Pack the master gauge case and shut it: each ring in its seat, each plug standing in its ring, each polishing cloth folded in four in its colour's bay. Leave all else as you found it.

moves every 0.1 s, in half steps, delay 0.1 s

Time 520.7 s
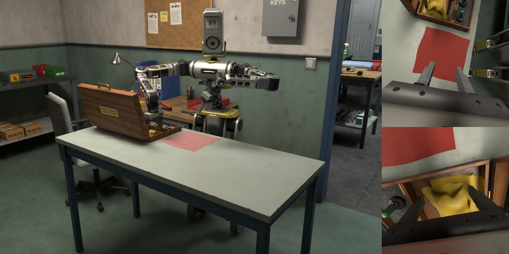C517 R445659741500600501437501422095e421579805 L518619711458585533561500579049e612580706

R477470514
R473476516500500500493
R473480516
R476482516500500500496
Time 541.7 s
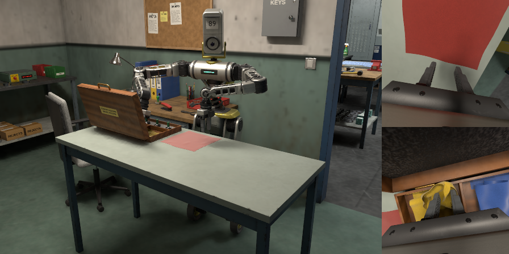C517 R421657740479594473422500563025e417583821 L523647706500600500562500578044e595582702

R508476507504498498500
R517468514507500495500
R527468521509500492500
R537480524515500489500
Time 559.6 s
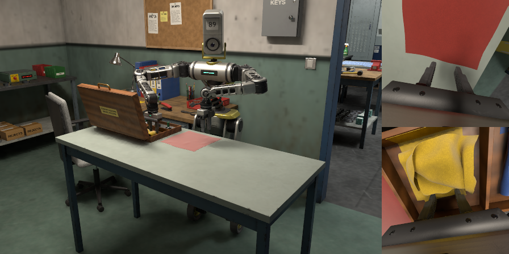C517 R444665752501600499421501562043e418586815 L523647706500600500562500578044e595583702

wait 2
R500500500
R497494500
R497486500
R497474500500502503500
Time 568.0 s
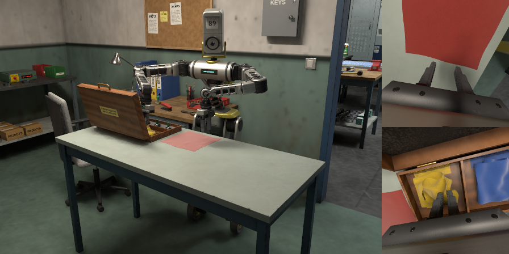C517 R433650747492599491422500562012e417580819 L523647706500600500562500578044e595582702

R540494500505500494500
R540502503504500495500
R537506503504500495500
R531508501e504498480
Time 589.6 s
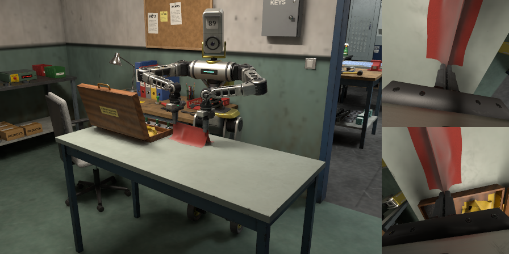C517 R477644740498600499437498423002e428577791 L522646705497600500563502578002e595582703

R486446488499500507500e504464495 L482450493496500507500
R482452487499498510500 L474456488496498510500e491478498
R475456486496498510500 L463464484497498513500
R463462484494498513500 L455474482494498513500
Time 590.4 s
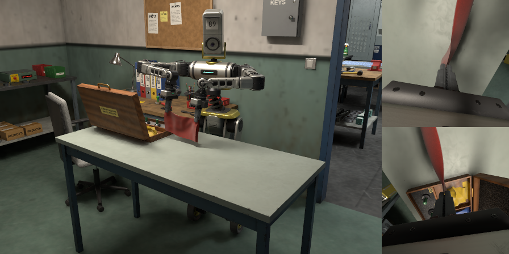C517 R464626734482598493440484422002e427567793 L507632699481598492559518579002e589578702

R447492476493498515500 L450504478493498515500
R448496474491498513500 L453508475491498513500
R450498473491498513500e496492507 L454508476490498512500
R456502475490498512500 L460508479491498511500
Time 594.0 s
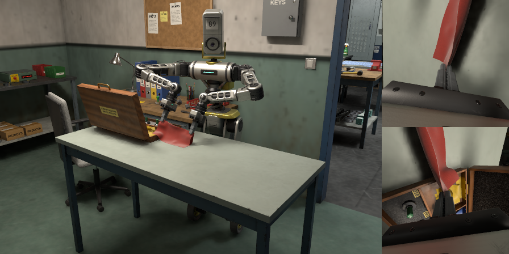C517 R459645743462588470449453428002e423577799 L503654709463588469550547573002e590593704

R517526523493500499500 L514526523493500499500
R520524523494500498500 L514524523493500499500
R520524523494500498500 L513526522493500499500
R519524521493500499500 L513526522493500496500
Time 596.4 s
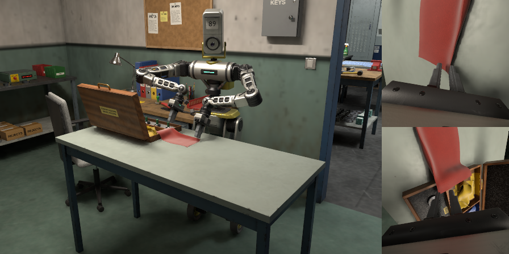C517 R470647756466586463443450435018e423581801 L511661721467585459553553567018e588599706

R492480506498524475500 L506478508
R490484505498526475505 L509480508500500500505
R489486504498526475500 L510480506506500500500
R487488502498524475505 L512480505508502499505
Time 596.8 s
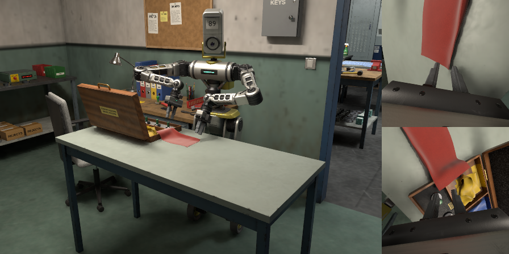C517 R468643758477591467423462449029e419580812 L513656723467586460553552567029e590597705

R487490502498524475500 L512480505510502498500
R487488502498526475504 L510482504513502498505
R487488502498526475500 L507484504514502499500
R487490502498524475506 L509488505514502499505
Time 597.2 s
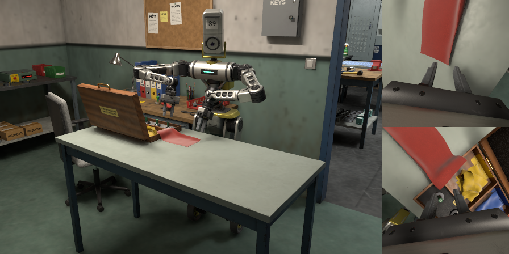C517 R465640758489594469409478465038e417579822 L515652724468589469554545571039e594594704

R489490501498524475500 L509488502515502497500
R490492499498524475500 L507488501515502497503
R489494498500524476500 L508490499514502499500
R486496498501524474500 L509490502514502499500
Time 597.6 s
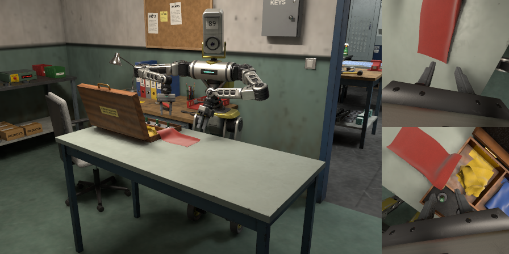C517 R462638758502595469401496483044e416579831 L517650724468593479556536575047e599591704

R486498498499524473500 L509488502514502499500e516482500
R487502497501524474506 L507488504513502498500
R487506497502524473500 L507490504515502497500
R485508495502524473500 L509490502515502497500
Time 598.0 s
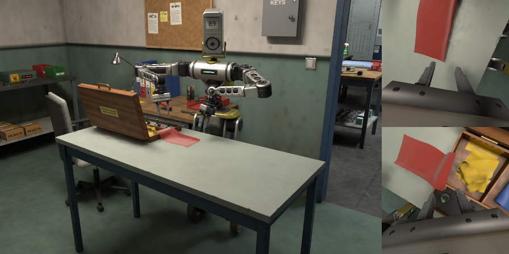C517 R459639758515594469401517502050e417580838 L519647725469595490558527577047e602588704

R485508493504522474497 L507488501514502499500
R485510493504522474500 L507488501514502499500
R485510493504522471500 L510488501514502499500
R484510494504522471500 L510488501514502499500
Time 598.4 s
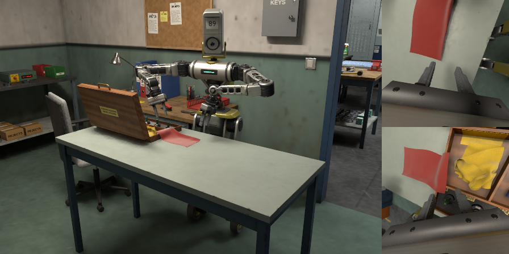C517 R456641756529590467409536519047e417581842 L521645725470595501559518579047e606586705

R484510494504522474500 L507488501514502496500
R484510494504524474500 L507488501514502496500
R485512493505524473500 L510488501514502499500
R485512493504522474500 L510488501514502499500
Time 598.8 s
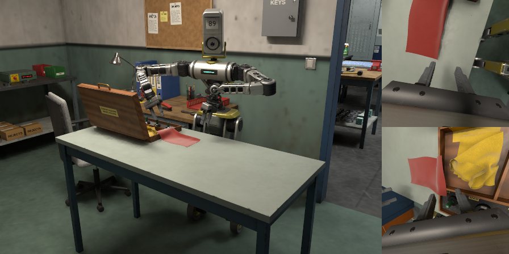C517 R453643755541584464423553536047e418582844 L523642725472595512561508579047e609585706

R488510492502518476500 L509490502513502498500
R488508495501516480500 L507490501511502499500
R491506498502512486500 L506492502508502499500
R493504499502510489500 L504496501506502500500
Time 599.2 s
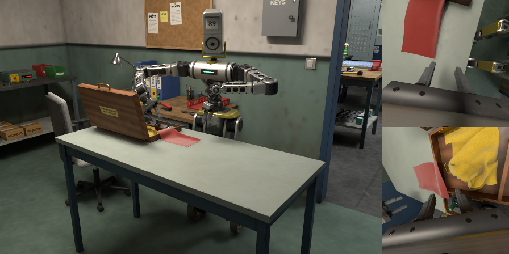C517 R450645753549578460437563546047e418584845 L524640726473594520562501578047e611585706

hold
hold
hold
R500500500
R500500500500500500496
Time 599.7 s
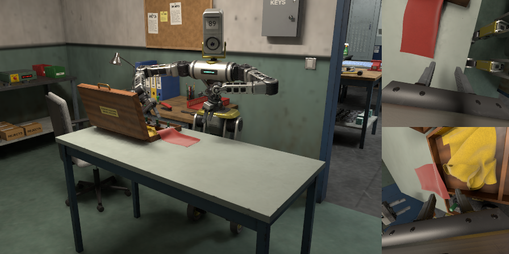C517 R450645753550576459440564548047e418584845 L524640726473594521562500578047e611585706

R503502497498498499500
R507506492497496495495
R510514488494492489500
R513520485492490488495
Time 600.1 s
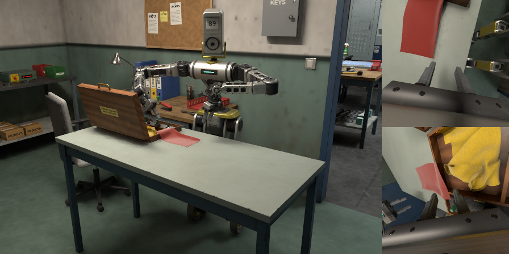C517 R451646752554573459441568544037e418585843 L524640726473594521562500578047e611585706

R513520482490490487500e498514475
R514518481489490485500
R516520482490490487500
R516522482492490488500
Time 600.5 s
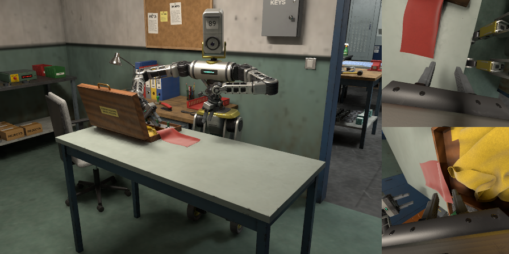C517 R454651748565564459446577534032e418589838 L524640726473594521562500578047e611585706

R518520482494494489500
R520520486497496495503
R520516489498498499500
R518514492500500500495
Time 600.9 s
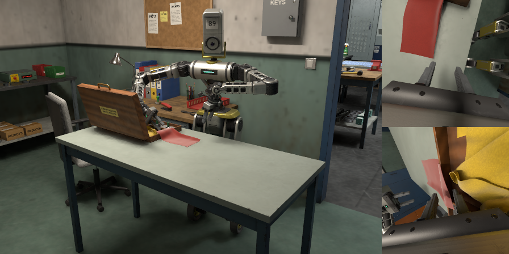C517 R458655744570559460449581530035e418594833 L524640726473594521562500578047e611585706

R515512492
R511512494
R505508497
hold
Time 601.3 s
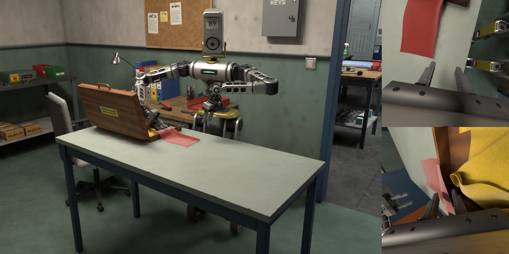C517 R461658743570559459449581530031e419595831 L524640726473594521562500578047e611585706

hold
L500500500500500500540
L500500500500500500540
L500500500500500500540
L500500500500500500512
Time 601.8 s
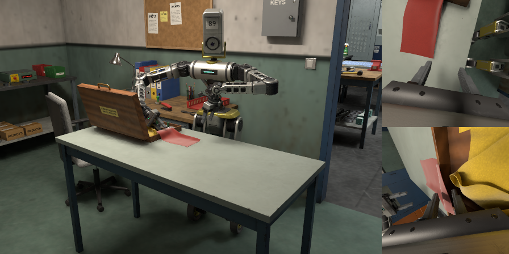C517 R461658743570559459449581530031e419595831 L524640726473594521562500578087e611585706

L500500500500500500522
hold
hold
hold
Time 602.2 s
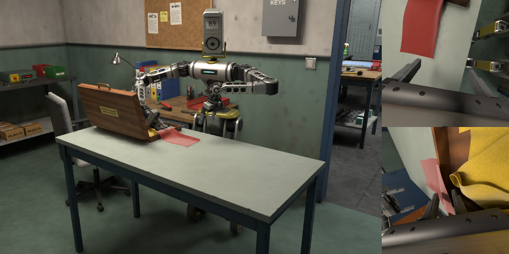C517 R461657743570559459449581530031e419595831 L524640726473594521562500578110e611585706

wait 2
R501500498500500500491
hold
R500500500
hold
R500500500500500500492
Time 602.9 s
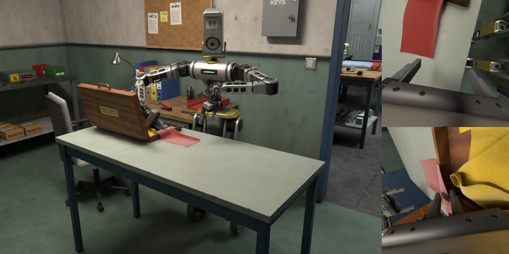C517 R461657743570559459449581530022e419595831 L524640726473594521562500578110e611585706

hold
R500500500500500500494
hold
R500500500500500500495
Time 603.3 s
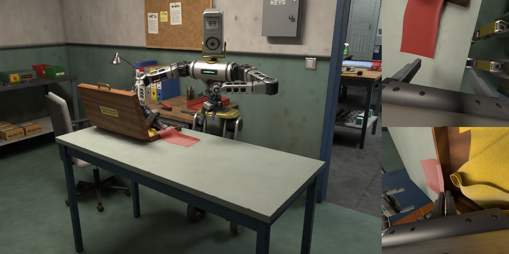C517 R461657743570559459449581530005e419595831 L524640726473594521562500578110e611585706

hold
hold
hold
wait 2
R497492500502500501500
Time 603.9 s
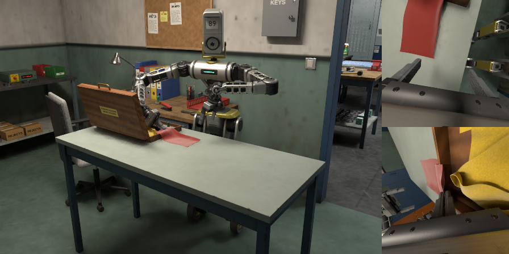C517 R461657743570559459449581530002e419595831 L524640726473594521562500578110e611585706

R497480500503500505500
R498468499506502511500
R500460497507502514500
R504458495510502516500
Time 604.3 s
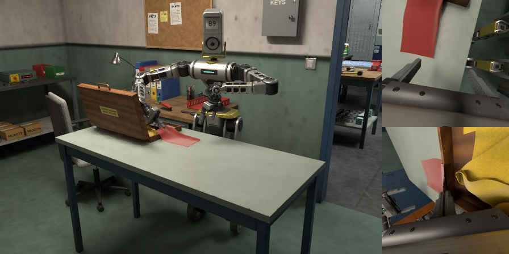C517 R460652743566564461445577533002e418591832 L524640726473594521562500578110e611585706

R508460497513504519500e494460489
R507460495513504519500
R504458493513504519500
R502462494513506519500
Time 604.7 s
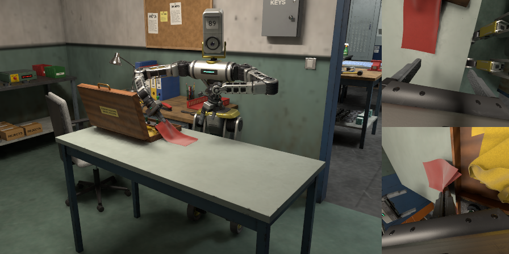C517 R462643742555576465436565541002e417583829 L524640726473594521562500578110e611585706

R501466496510506516500
R501472496508504512500
R500480497506502508500
R501490498
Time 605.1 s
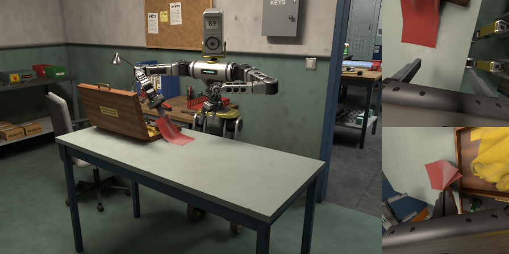C517 R462636741545584469431554547002e417579826 L524640726473594521562500578110e611585706

hold
R500498500500500500500
hold
R501498498
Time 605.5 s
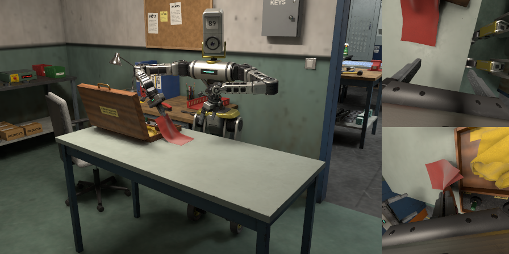C517 R462635741544585470430553548002e417578826 L524640726473594521562500578110e611585706

R504486495503502505500
R505468491508502509500
R509454487511502515500
R510446482514504517500e509456450
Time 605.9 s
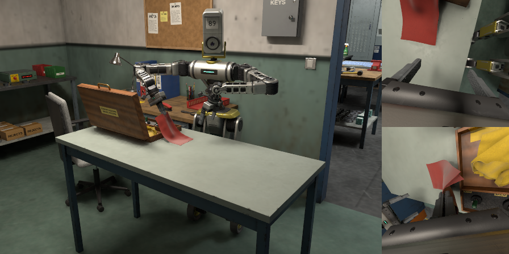C517 R463631740539588472428548551002e417575821 L524640726473594521562500578110e611585706

R512440484516504519500
R510436485516504522500
R509432487516504522500
R507428485516504519500
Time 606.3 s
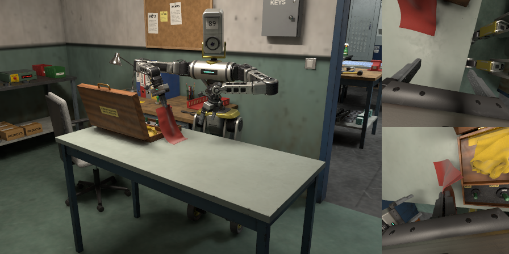C517 R465617736524595482424530558002e421564809 L524640726473594521562500578110e611585706

R502426489516504519500
R492426493514502517500e529446467
R485428495513500516500
R480432499513500516500
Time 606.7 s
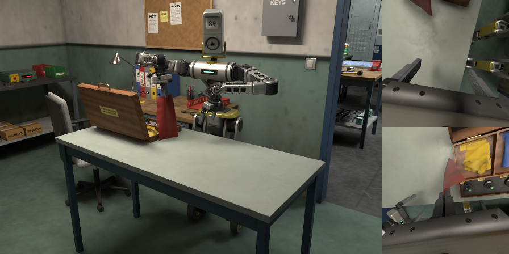C517 R465601734511599492422513562002e427553801 L524640726473594521562500578110e611585706

R469438508511500515500 L500500500
R456446517510500513500
R444462528509500511500
R436478537508500509500
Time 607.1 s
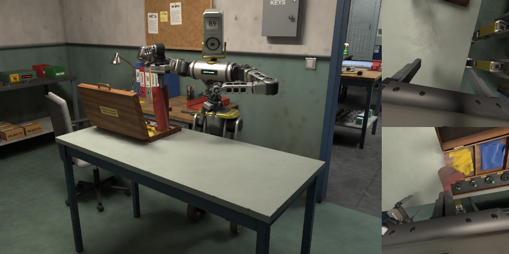C517 R457588736500600500422500562002e429548802 L524640726473594521562500578110e611585706

R435490542506500508500e483498541
R438496544505500507500e482500545
R438500544505500507500e482506545
R437500546505500507500e487502549
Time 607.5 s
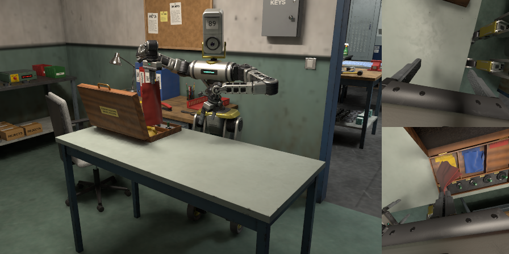C517 R443586746495600504422494562002e425548812 L524640726473594521562500578110e611585706

R438500547505500504500e491496550
R441498544505500504500e491500545
R441498544505500507500e492502543
R441500547505500507500e496498544
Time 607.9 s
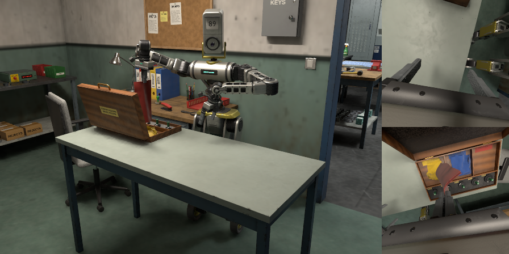C517 R429585756491599507422489562002e422548822 L524640726473594521562500578110e611585706

R441498547505500507500e496500544
R441496547505500507500e497500540
R438496547505500504500e499500538
R437498546505500504500e498506536
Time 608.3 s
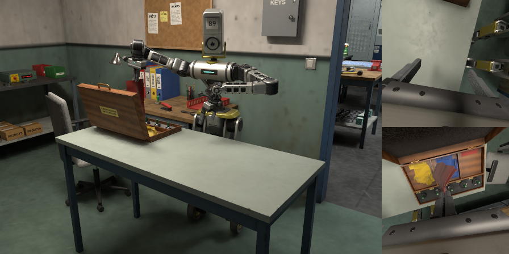C517 R418585765487599510423484561002e422548829 L524640726473594521562500578110e611585706

R437500546505500507500e497514534
R438504547505500507500e495518533
R438506547503500505500e497518531
R438504547503500505500
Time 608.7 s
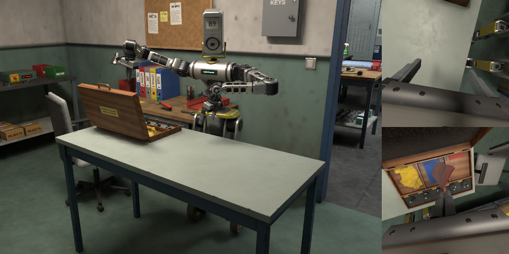C517 R402585776484598513423479561002e421552839 L524640726473594521562500578110e611585706

R438502547505500504500
R440500548505500504500
R441502550503500505500
R443502548503500505500
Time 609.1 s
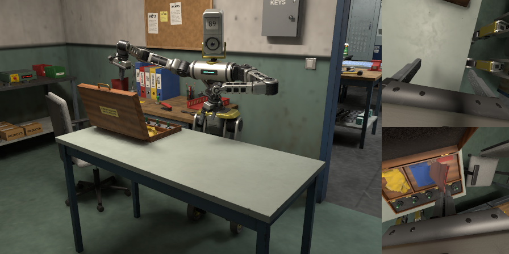C517 R388586787481597516424475560002e420556844 L524640726473594521562500578110e611585706

R441502547503500505500
R440502548503500505500e501506517
R438502550503500505500e501502514
R440502548503500505500
